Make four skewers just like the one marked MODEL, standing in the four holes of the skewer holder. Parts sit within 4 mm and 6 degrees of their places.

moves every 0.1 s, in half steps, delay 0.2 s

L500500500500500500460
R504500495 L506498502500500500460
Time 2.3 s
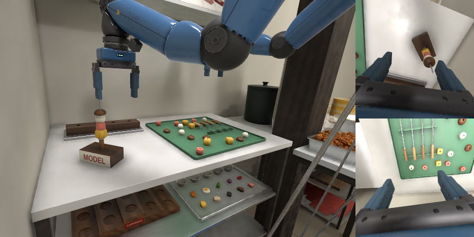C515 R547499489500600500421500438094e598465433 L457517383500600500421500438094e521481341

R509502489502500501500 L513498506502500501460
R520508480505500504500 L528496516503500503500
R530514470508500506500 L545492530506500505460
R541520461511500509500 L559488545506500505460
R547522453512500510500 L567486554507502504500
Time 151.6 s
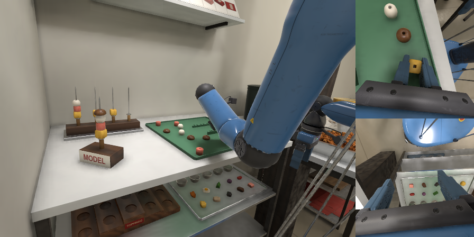C515 R624575410495600506421500438094e670518339 L560560426557582510518500402025e547533346

L456468512500476500500
L442476514500470500500
L435486516500466500500
L435488518500464500500
L435486518500464500500
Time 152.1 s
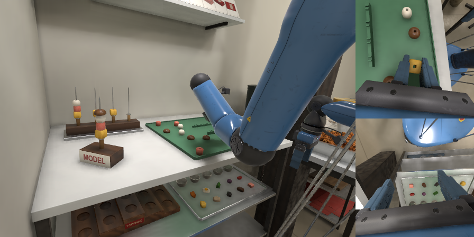C515 R624575410495600506421500438094e670518339 L550552429554582521537500407025e544533347

L436486517500466500500
L435486518500466500500
L433486517502466501500
L433484514502466501500
L435482516499466502500
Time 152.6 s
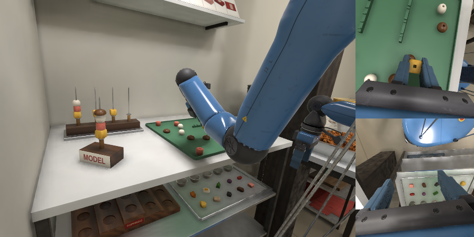C515 R624575410495600506421500438094e670518339 L531548434544582538565500424025e540532347

L435478516499464502500
L435472516500466500500
L431466517500466500500
L431462517500466500500
L429460516500466500500
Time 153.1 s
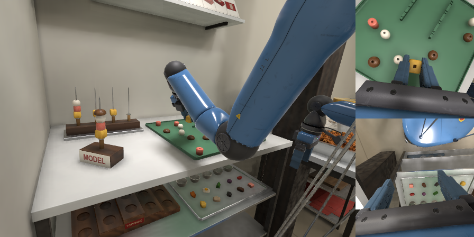C515 R624575410495600506421500438094e670518339 L513542438529582550586500449025e534530350

L429458516500468500500
L429458516500468503500
L429460516500466503500
L429460516500466500500
L427460515500466500500
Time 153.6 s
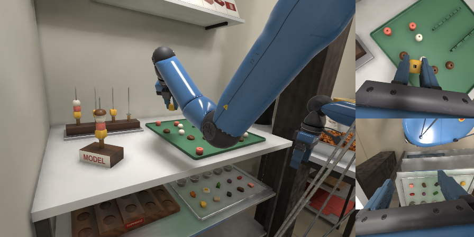C515 R624575410495600506421500438094e670518339 L493531442512582556598500479025e526525356

L426460514500468500500
L427458512500468500500
L427458512500466500500
L429458513500466503500
L429458513500466503500
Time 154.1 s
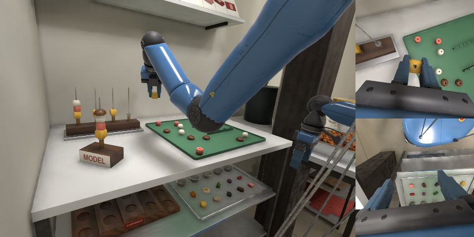C515 R624575410495600506421500438094e670518339 L473520446495582557599499511025e517517363

L427460515500468500500
L426464519500470500500
L433476530502476501500
L444486539500484503500
L459498539499492502500
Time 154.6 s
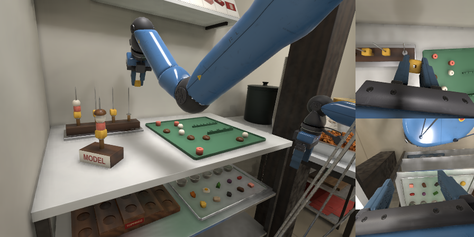C515 R624575410495600506421500438094e670518339 L453510451478582553592499540025e509506371

L476508532
L489512519
L496510507
hold
hold
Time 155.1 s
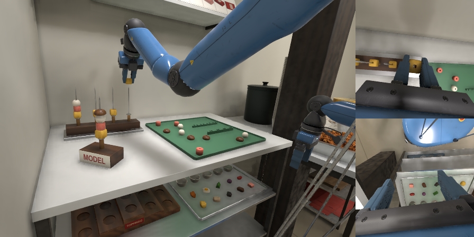C515 R624575410495600506421500438094e670518339 L444511459475582551590500544025e506499375

hold
L500502500
L500504500
L501508498
L501512498
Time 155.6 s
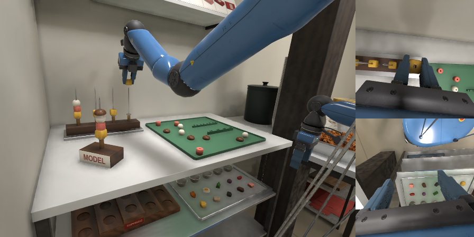C515 R624575410495600506421500438094e670518339 L444512459475582551590500544025e506500375

L500512500
L500514500
L500520500
L500526500500498500500
L502538501
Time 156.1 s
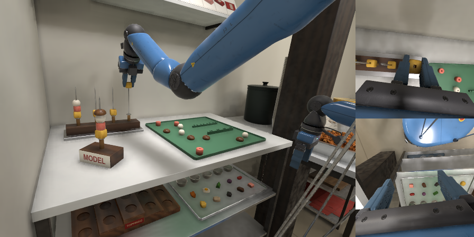C515 R624575410495600506421500438094e670518339 L444516459475582551590500544025e507502374

L503550500502496501500
L498556499502496501500
L497558500
L497556500500498500500
L501554498500496500500
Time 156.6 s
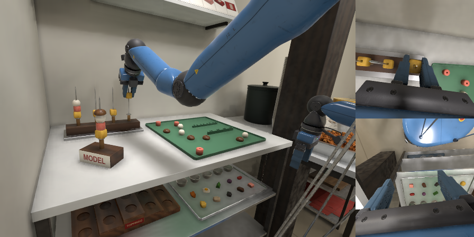C515 R624575410495600506421500438094e670518339 L444529459473582551588500547025e510506372

L503544500
L501538498500498500500
L500530500500498500500
L500522500
L500516500500498500500
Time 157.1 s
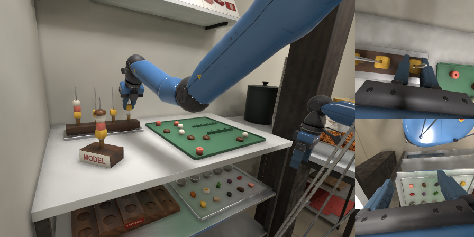C515 R624575410495600506421500438094e670518339 L444541459472582550587500549025e512509370

L500510500
L500504500
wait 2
L500500500500500500515
L500500500500500500513
hold
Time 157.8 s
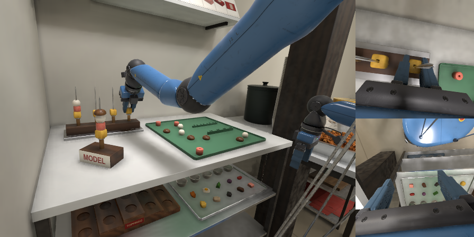C515 R624575410495600506421500438094e670518339 L444544459471582550587500550025e512510370

hold
hold
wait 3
L502498494
L506496490
L511492481
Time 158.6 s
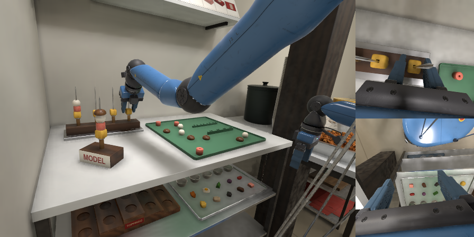C515 R624575410495600506421500438094e670518339 L444544459471582550587500550038e512510369

L516486472
L521482466
L528484466500504500500
L547500497500512500500
L563516534500520500500
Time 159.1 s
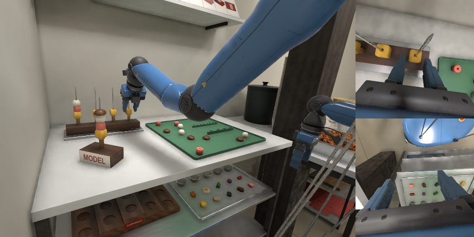C515 R624575410496600506421500438094e670518339 L449541452472582550587500549038e516516364

L569524558500524500500
L567530567500526500500
L567530567500526500500
L567528564501524498500
L559530560501522498500
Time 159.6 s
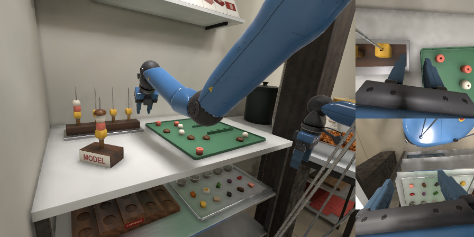C515 R624575410495600506421500438094e670518339 L466546464482582555595500531038e521516368

L550530555500520500500
L531536534500514500500
L516540516
L503540503
L500532497
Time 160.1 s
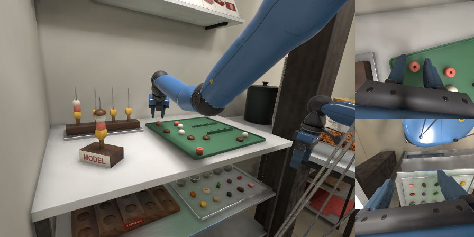C515 R624575410495600506421500438094e670518339 L478556477492582557599500514038e523512375

L500522497
L501514498
L500506500
hold
L500500500
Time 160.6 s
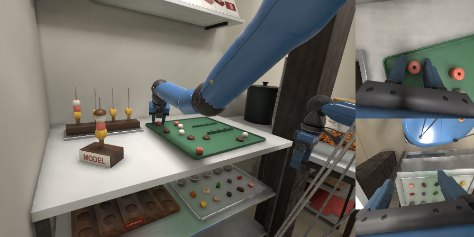C515 R624575410495600506421500438094e670518339 L479562477492582557599500514038e523512374

hold
L500500500500500500484
L501500498
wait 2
L500498497500500500496
hold
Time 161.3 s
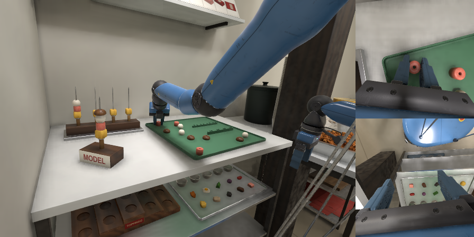C515 R624575410495600506421500438094e670518339 L479563477492582557599500514024e523512374

L500500500
hold
hold
L500494500
L500486500
L501474498
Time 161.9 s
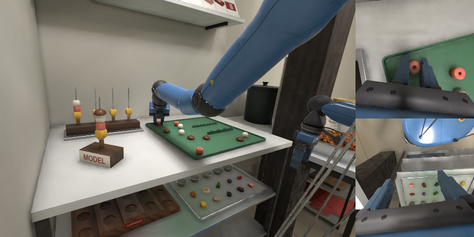C515 R624575410495600506421500438094e670518339 L479563477492582557599500514024e523512374

L503462497
L496448492
L487436484500496500500
L473430472500492500500
L463430463500488500500
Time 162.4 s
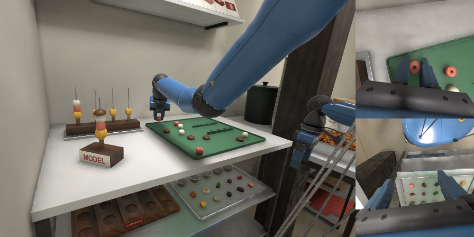C515 R624575410495600506421500438094e670518339 L478552475492582557599500515024e523513373

L458430460500488500500
L455432460498488499500
L454430461498486499500
L453428460500486500500
L453430460500486500500
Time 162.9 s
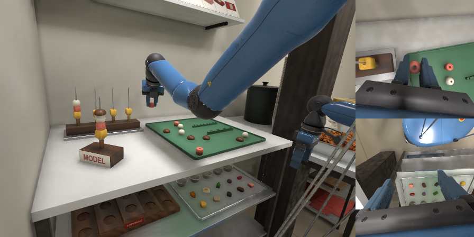C515 R624575410495600506421500438094e670518339 L468533465486582556597500525024e518512371

L451432462500486500500
L450432466499486502500
L449436473500488500500
L451452493500490500500
L456470512498492499500
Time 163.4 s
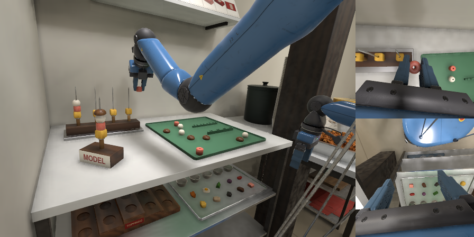C515 R624575410495600506421500438094e670518339 L454514455478582553592500538024e510507371

L467490524
L477506528
L487512518
L495510506
hold
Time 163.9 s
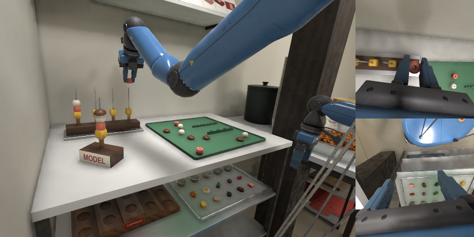C515 R624575410495600506421500438094e670518339 L445510459476582552591499542024e505499375

L501502498
hold
hold
L500502500
L500504500
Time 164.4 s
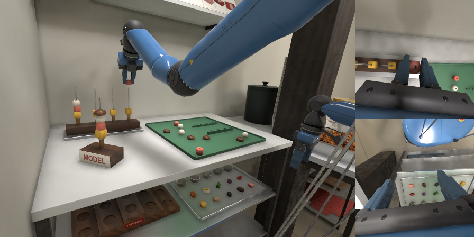C515 R624575410495600506421500438094e670518339 L444511459476582552591499542024e506499375

L500508500
L500512500
L500516500
L500516500
L498518499
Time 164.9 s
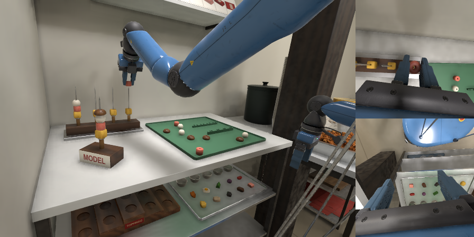C515 R624575410495600506421500438094e670518339 L444513459476582552591499542024e506500375

L498524499
L501540498
L501552498
L498556499
L498552499
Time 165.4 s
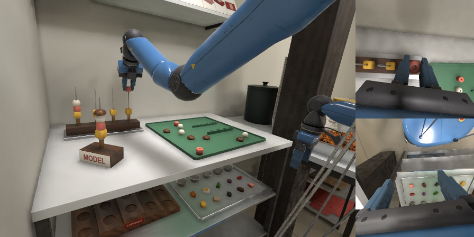C515 R624575410495600506421500438094e670518339 L444522459476582552591499542024e508504373

L500546500
L502538501
L502530501
L500522500
L500514500
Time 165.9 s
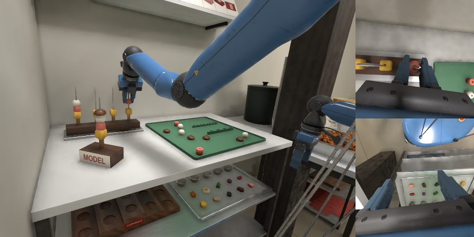C515 R624575410495600506421500438094e670518339 L444535459476582552591499542024e510507371

L498512499
hold
hold
hold
L500498500500500500516
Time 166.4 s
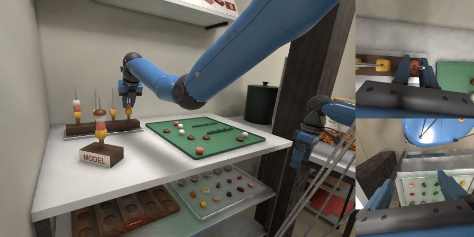C515 R624575410495600506421500438094e670518339 L444538459476582552591499542024e510507370

hold
hold
hold
hold
hold
hold
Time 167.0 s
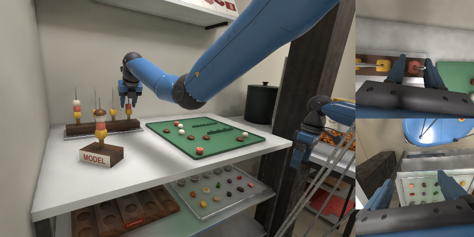C515 R624575410495600506421500438094e670518339 L444538459476582552591499542040e510507370

hold
L503498497
L505496491
L511494481
L516490472
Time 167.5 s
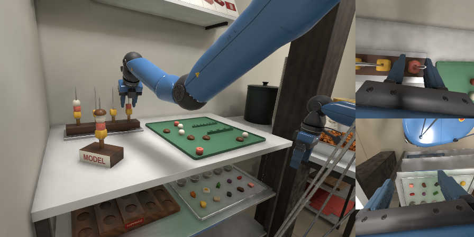C515 R624575410495600506421500438094e670518339 L444538458476582552591499542040e510508370

L522486464
L532488462500504500500
L554500488500510500500
L574514521500516500500
L582524543500520500500
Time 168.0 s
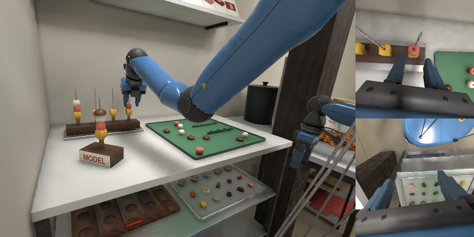C515 R624575409496600506422500438094e670518339 L453535451478582553592500539040e516516364

L581526550500522500500
L580526551500522500500
L581526550500520500500
L579528546500520500500
L578528544500520500500
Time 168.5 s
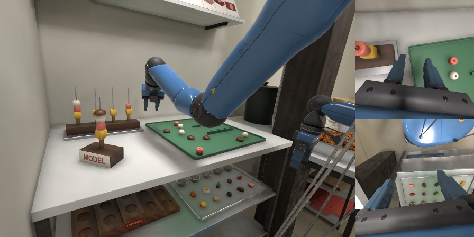C515 R624575410496600506421500438094e670518339 L475542464488582556598500521040e524518367

L579526546500520500500
L582524548500520500500
L578526547501520498500
L567528541501518498500
L541534526500510500500
